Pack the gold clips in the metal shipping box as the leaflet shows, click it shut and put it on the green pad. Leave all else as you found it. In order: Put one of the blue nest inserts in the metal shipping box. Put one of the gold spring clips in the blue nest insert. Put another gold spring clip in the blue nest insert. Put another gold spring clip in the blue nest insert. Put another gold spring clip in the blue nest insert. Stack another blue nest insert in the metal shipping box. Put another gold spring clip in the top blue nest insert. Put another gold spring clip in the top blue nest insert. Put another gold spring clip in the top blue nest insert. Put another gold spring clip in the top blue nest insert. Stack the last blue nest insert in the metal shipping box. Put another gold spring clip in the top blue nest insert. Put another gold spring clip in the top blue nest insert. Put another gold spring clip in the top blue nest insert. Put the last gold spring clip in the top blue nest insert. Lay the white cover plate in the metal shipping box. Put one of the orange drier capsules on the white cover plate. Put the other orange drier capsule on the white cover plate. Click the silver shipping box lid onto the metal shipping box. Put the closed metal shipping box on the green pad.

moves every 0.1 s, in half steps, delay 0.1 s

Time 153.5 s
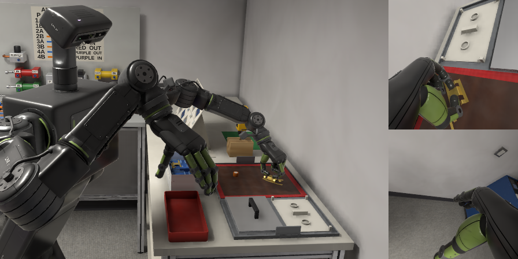C519 R499598456500600500591500459096t515488623i521606624m504606625r487607622l472604602e434591417 L571673630498600498429500571004t517468606i518441608m507457568r490459561l478460555e489601652

L370460497495534509500
L369462496494534511500
L367464495493532510500
L366468497491534509500e415480532
L365474499491534509500e414490525
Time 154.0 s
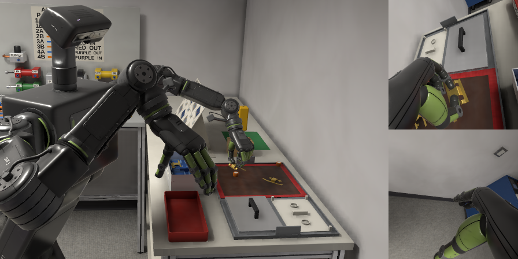C519 R499598456500600500591500459096t515488623i521606624m504606625r487607622l472604602e434591417 L539665629490599495452500588004t517468606i518441608m507457568r490459561l478460555e464593664

L363480498489534508500
L361488497486534509500
L364494496485532508500
L382504492486528504500
L404514490489522503500
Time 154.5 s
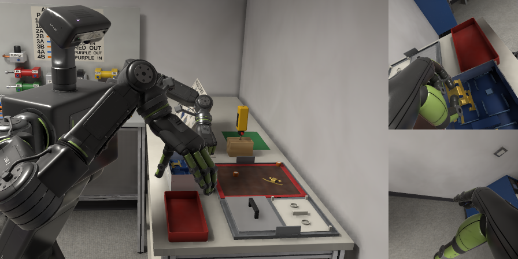C519 R499598456500600500591500459096t515488623i521606624m504606625r487607622l472604602e434591417 L500663627483598488481509598004t517468606i518441608m507457568r490459561l478460555e442589667

L438528485492512503500
L465538481
L487536486499502502500
L496526495
L498512499
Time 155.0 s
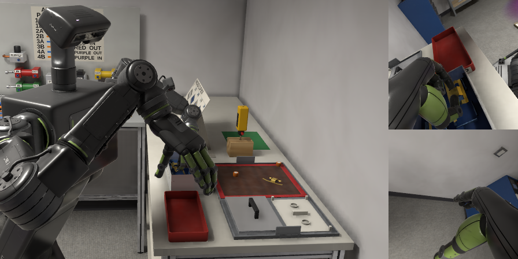C519 R499598456500600500591500459096t515488623i521606624m504606625r487607622l472604602e434591417 L494672624481597486485511598004t517468606i518441608m507457568r490459561l478460555e440590667

hold
hold
L499508497501498498500
L503518499
L504514500500498500500
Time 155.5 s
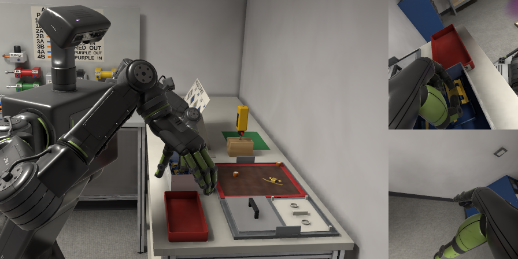C519 R499598456500600500591500459096t515488623i521606624m504606625r487607622l472604602e434591417 L494675624481597486484511598004t517468606i518441608m507457568r490459561l478460555e441591667

L503506499
L501502498501498494500
L501500498502498488500
L498500499504498480500
L494502499506498476500t501500500
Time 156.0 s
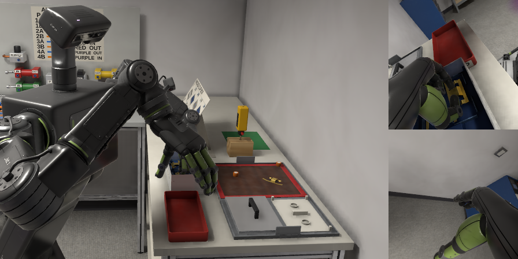C519 R499598456500600500591500459096t515488623i521606624m504606625r487607622l472604602e434591417 L496676624490599487483511598004t517468606i518441608m507457568r490459561l478460555e439591667

L492504503508500484500t500500501i500501500
L493506505510498494500t500501500i500499500
L492506507508486497500t500504501i500496500
L492502507503478499500t500505501i500495500
L494498503500484500500t500502500
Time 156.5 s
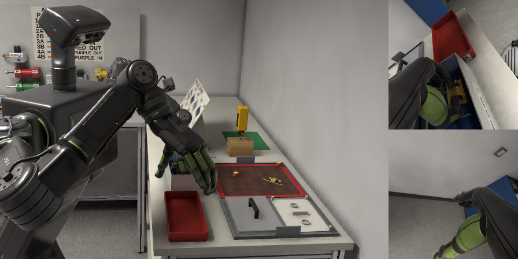C519 R499598456500600500591500459096t515488623i521606624m504606625r487607622l472604602e434591417 L494677626498600493473506596009t517471606i518437608m507457568r490459561l478460555e432589666

Li499498500
L497498496t500500499
L499498493
hold
Li500499499m500500502r500500502l500500501
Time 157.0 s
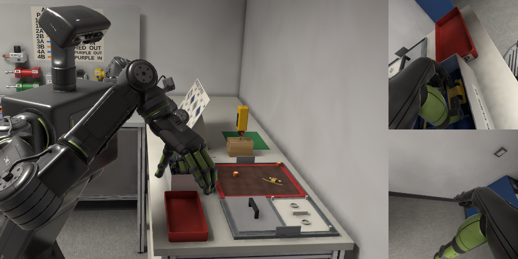C519 R499598456500600500591500459096t515488623i521606624m504606625r487607622l472604602e434591417 L494678626498600493472506596010t517471606i518436608m507457568r490459561l478460555e432589666

Lt500500501i500499500m500500504r500501503l500500502
Li500499500m500500504
Lm500500504r500501503l500500502
Lt500501500r500500502
hold
L498500499l501501501
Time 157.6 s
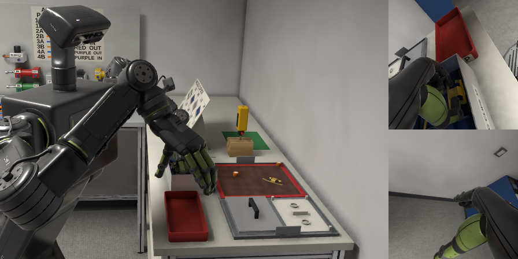C519 R499598456500600500591500459096t515488623i521606624m504606625r487607622l472604602e434591417 L494678626498600493472506596011t517472606i518435608m507457574r490460565l478460559e432589666

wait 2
L500482500
L502462501
L511438508500498500500
L529428518501496503500t500502500i500498500r500500501
L573450525506486501500
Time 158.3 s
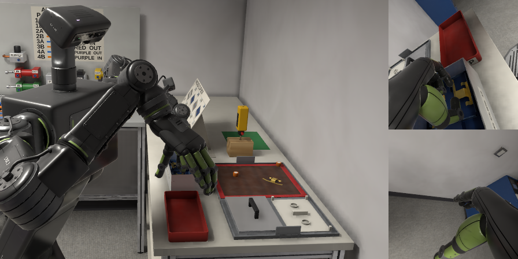C519 R499598456500600500591500459096t515488623i521606624m504606625r487607622l472604602e434591417 L496668627498600493471506596011t517472606i518435608m507457574r490460565l479461559e430585665

L615480527510478498500
L636498525511474497500
L643508524511470492500
L642510523510470489500
L639508524510470489500
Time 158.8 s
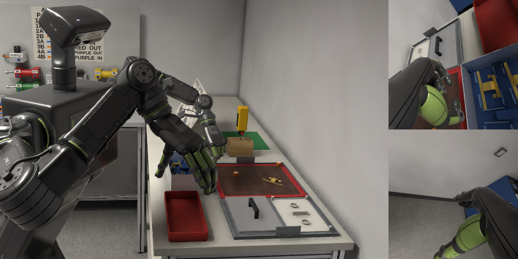C519 R499598456500600500591500459096t515488623i521606624m504606625r487607622l472604602e434591417 L534665636502600502448499586014t517474606i518433608m507457574r490460566l479461559e454589666

L641506525510470489500
L642506527508470489500
L640508526507470488500l500500501
L635510526507470486500
L619514522506474485500
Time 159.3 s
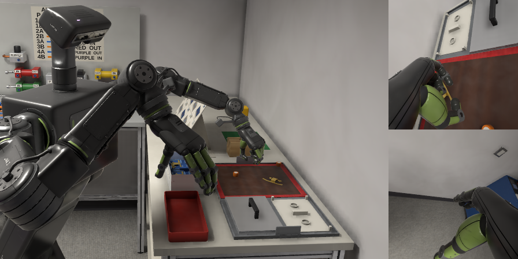C519 R499598456500600500591500459096t515488623i521606624m504606625r487607622l472604602e434591417 L569668643508599509428499570014t517474606i518433608m507457574r490460566l479461560e481598657

L596520519505480487500
L559534513504488493500
L524544506503494495500
L505540503
L499528502
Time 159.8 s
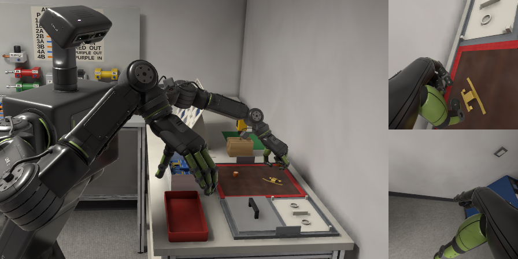C519 R499598456500600500591500459096t515488623i521606624m504606625r487607622l472604602e434591417 L588677647513598513420503560014t517474606i518433608m507457574r490460566l479461560e493605648

L497514501
hold
hold
hold
hold
hold
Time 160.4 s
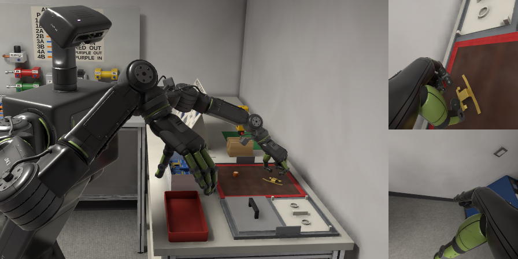C519 R499598456500600500591500459096t515488623i521606624m504606625r487607622l472604602e434591417 L588680647514598513420503560014t517474606i518433608m507457574r490460566l479461560e494607647

L496494498
hold
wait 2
L497514501e510504489
L497532501
L498532499
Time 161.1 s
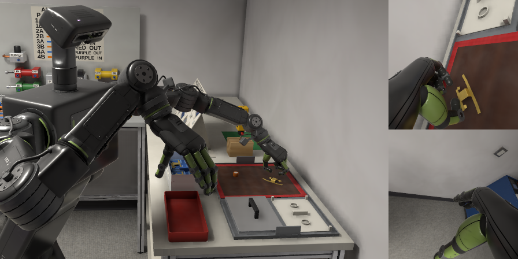C519 R499598456500600500591500459096t515488623i521606624m504606625r487607622l472604602e434590417 L588684647514598513420504560014t517474606i518433608m507457574r490460566l479461560e495608645

L498526499
L497510501500498500500
hold
hold
hold
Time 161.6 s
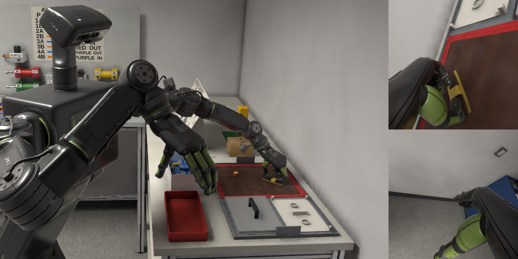C519 R499598456500600500591500459096t515488623i521606624m504606625r487607622l472604602e433591416 L588687647514598513419503559014t517474606i518433608m507457574r490460566l479461560e496610644

L496498498
L497498496500502500500t500495500i500505500
L497498496
Li500505500
Li501505500
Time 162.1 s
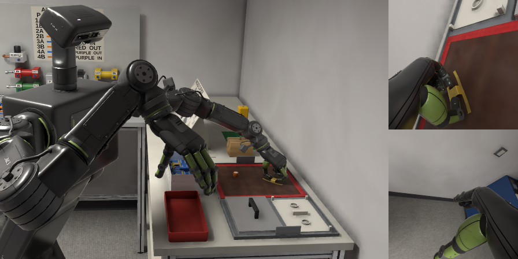C519 R499598456500600500591500459096t515488623i521606624m504606625r487607622l472604602e434591416 L588688647514598513420503560007t517469606i518437608m507457574r490460566l479461560e496610644

Li501505500
Lt500498500i500503500
Lt500500499i500501499m500500499r500500499l500500499
Lt501500499m500500497r500500497l500500497
Lt501498499i501504498
L498496499m500500497r500500497
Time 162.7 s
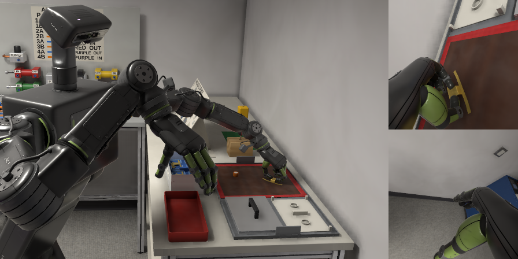C519 R499598456500600500591500459096t515488623i521606624m504606625r487607622l472604602e434591417 L588688647514598513420503560005t518469606i518441608m507457571r490460564l478461557e496610644

L496492498i500503499m500500497r500500497l500499498
L496492498
L498490499m500499498r500499498
L498476499l501500499
L494460499500496500500
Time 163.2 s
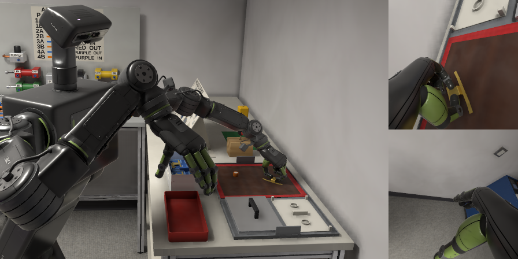C519 R499598456500600500591500459096t515488623i521606624m504606625r487607622l472604602e434591417 L588684647514598513420503559003t518467606i518442607m507456568r490459561l479460555e495609645

L473450499496480507500
L449446502493462517500
L436458505492452519500
L435474504491448518500
L435482504492446516500
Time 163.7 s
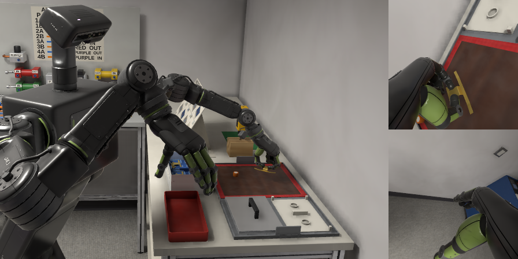C519 R499598456500600500591500459096t515488623i521606624m504606625r487607622l472604602e433591416 L573674648495600508403493524003t518467606i518442607m507456568r490459561l479460555e483598656

L432480505493442514500
L426478504493436512500
L418476506496430512500t500499500i501503500e444494525
Re504504500 L408476508498422508500e438498524
L401474507498418504500
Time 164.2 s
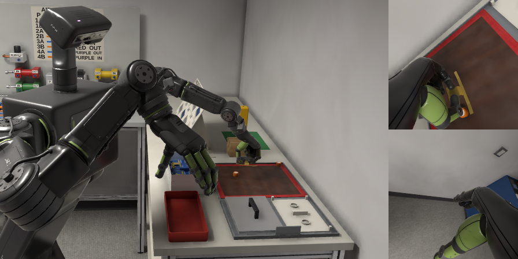C519 R499599456500600500591500459096t515488623i521606624m504606625r487607622l472604602e434591417 L553669649485599498406485468003t518467606i519443608m507456568r490459561l479460555e466595663

L399474508501414498500t500498499
L396478508505414496500
L397478507507416490500
L392480507510418485500e454500505
L391484506513420480500e458504503
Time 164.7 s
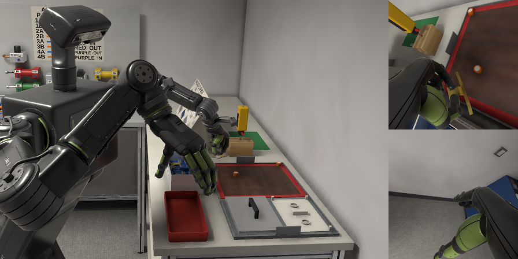C519 R499598456500600500591500459096t515488623i521606624m504606625r487607622l472604602e434591417 L523663651501600496464497407002t518467606i519443608m507456568r490459561l479460555e450593666

L394490503515422476500e467500503
L401502504518426474500e483502502
L420516510517440477500
L460534515509466487500
L491544518505486496500
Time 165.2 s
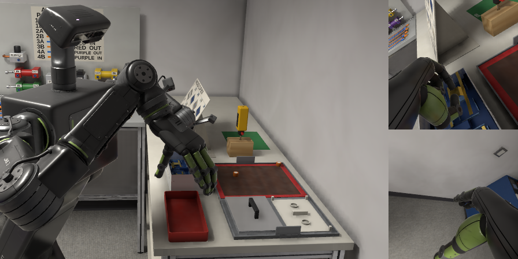C519 R499598456500600500591500459096t515488623i521606624m504606625r487607622l472604602e434591417 L505666654519597513513510401002t518467606i519443609m507456568r490459561l479460555e445594667

L501538512
L498524504
hold
hold
hold
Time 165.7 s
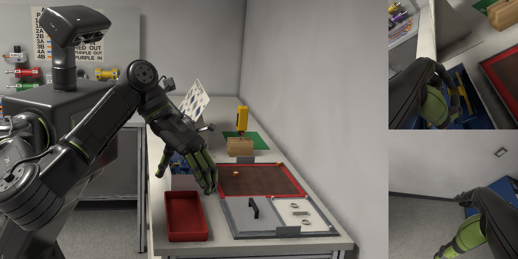C519 R499598456500600500591500459096t515488623i521606624m504606625r487607622l472604602e434591417 L505672655519597514515511402002t518467606i519443608m507456568r490459561l479460555e449594667

hold
L498498499
hold
L499500497
hold
L498498499
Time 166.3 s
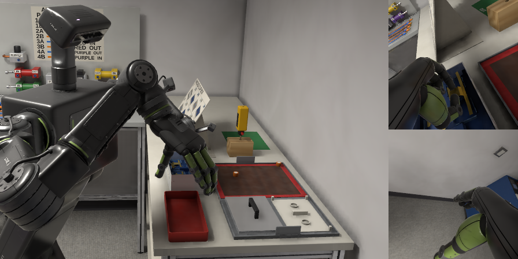C519 R499598456500600500591500459096t515488623i521606624m504606625r487607622l472604602e434591417 L505672655519597514515511402002t518467606i519443609m507456568r490459561l479460555e449594667

hold
L498498499
L498498499500498500500
L495506502500494500500
L493514505501490498500
L492514503
L494506499500496500500
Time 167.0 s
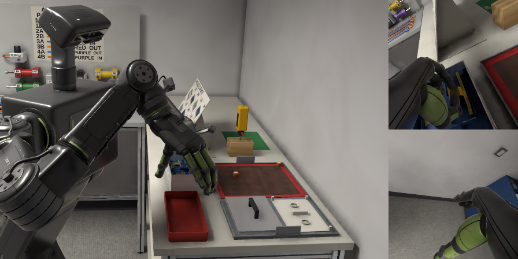C519 R499598456500600500591500459096t515488623i521606624m504606625r487607622l472604602e434591417 L504675656519597515520512403002t518467606i519443609m507456568r490459561l479460555e451594666

L494502499499498506500
L495500497497500510500
L497500496496498516500
L501500498495498522500t500498499i500503498
L504504497491500518500t500499499i500502498m500500501r499500501l500500501
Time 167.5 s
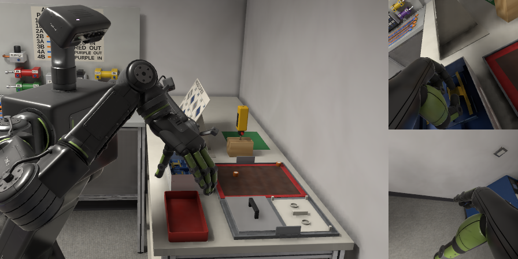C519 R499598456500600500591500459096t515488623i521606624m504606625r487607622l472604602e434591417 L503676656506599513520511403002t518467606i519443608m507456568r490459561l479460555e454595666

L506508494489498508500t500500499i500499499m500501504r500500502l500500502
L506506492492492503500t500505500i499493499m499500505r500502503
L505504491497486501500t500506501i499493499m499500505r500502503l500500502
L503500495500488500500t500506502i498492500r500501503l500500502
Lt500502500i499497500
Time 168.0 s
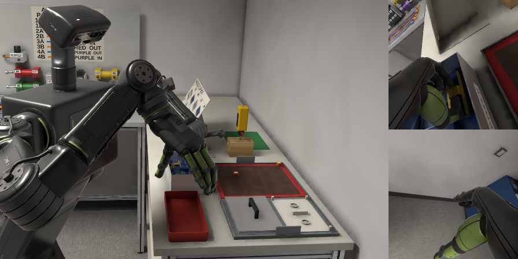C519 R499598456500600500591500459096t515488623i521606624m504606625r487607622l472604602e434591417 L505678654501600507528506404012t517472607i517434607m506456574r490461565l478460558e458595665

hold
L496496503i500501500r500499501l500501501
L495496504
hold
hold
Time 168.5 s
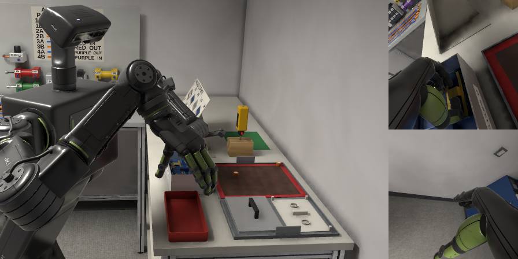C519 R499598456500600500591500459096t515488623i521606624m504606625r487607622l472604602e434591417 L505678655501600507528507404012t518472606i517434608m506456574r490460566l478461559e458595665

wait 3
L496498500
hold
hold
L496482500
L495466497
L489446490499498497500e469506504
L487428477
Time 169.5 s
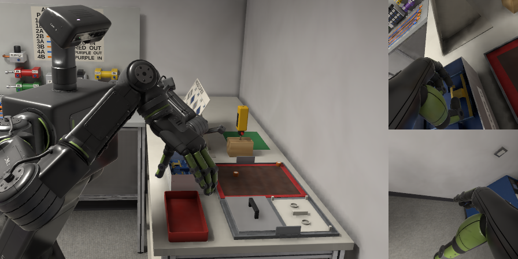C519 R499598456500600500591500459096t515488623i521606624m504606625r487607622l472604602e434591417 L504671654502600507528506404012t518472606i517434608m506456574r490460566l478461559e453596666

L487422452498500499500
L490426429496500500500e522494498
Re497496501 L494440426495500502500e540480494
Re497498501 L497456433495500502500e549464489
L497464437494500503500e550460486
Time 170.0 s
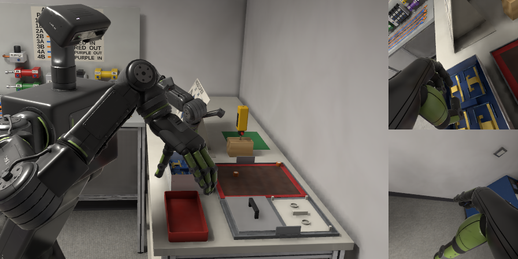C519 R499599456500600500591500459096t515488623i521606624m504606625r487607622l472604602e434591417 L502654638502600503529503404012t518472606i517434608m506456574r490460566l478461559e458592665

L496468444494500503500e546464486
L496474452496500503500e541470486
L494482468496500503500e525484491
Le509496496
hold
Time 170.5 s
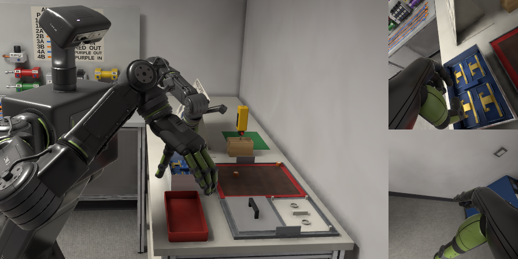C519 R499598456500600500591500459096t515488623i521606624m504606625r487607622l472604602e434590417 L502648627500600500529500404012t518472606i517434608m506456574r490460566l478461559e467586662

hold
hold
Lt500501503i499498504
Lt501508511i498489513
Lt501522518i497474517
Lt499534514i497466511
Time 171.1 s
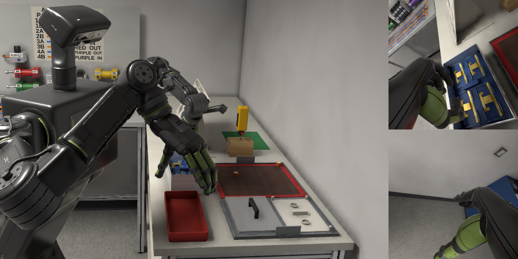C519 R499598456500600500591500459096t515488623i521606624m504606625r487607622l472604602e433590417 L502648628500600500529500404020t518476613i516427617m506456574r490460566l478461559e467586662

Lt497531506i500476504
Li501487499
Lt498508499i501495499
Lt499503499i501497499
hold
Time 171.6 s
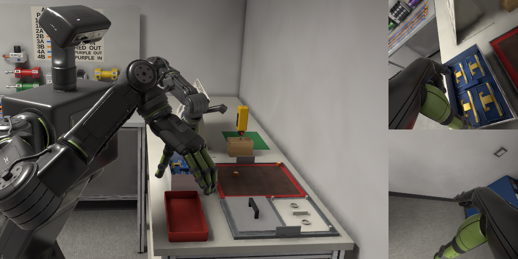C519 R499598456500600500591500459096t515488623i521606624m504606625r487607622l472604602e434590417 L502648628500600500528500404071t515512623i515395624m506456574r490460566l478461559e467586662

L498498499
L524504488496514500500
L560510473487532502500t500496501i500504501
L592518458482548504500
L614524447480558503500t500495502i499505502
